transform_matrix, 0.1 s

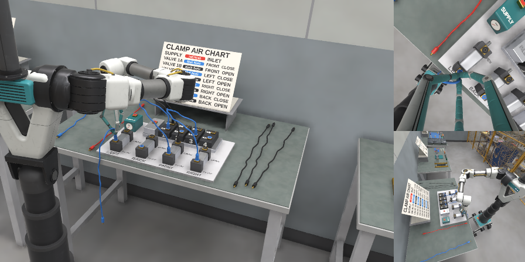R 492 -84 949, 0 0 -100, 12 -99 0, 0, tips 0 -4 199, 4 3 200, -10 5 199. Base. Camera -934 -678 1803, 86 14 -48, 18 -98 5
matrix: 0.993 0.121 0.001 0.492 0.121 -0.993 0.003 -0.084 0.001 -0.002 -1.000 0.949; gripper: 0.000; thumb: 0.000 -0.004 0.199; index: 0.004 0.003 0.200; middle: -0.010 0.005 0.199
base: 0.000 0.000 0.000

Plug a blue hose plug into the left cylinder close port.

matrix: 0.993 0.121 0.000 0.492 0.121 -0.993 0.002 -0.084 0.001 -0.002 -1.000 0.949; gripper: 0.043; thumb: 0.000 0.020 0.188; index: -0.028 -0.016 0.180; middle: 0.022 -0.013 0.183
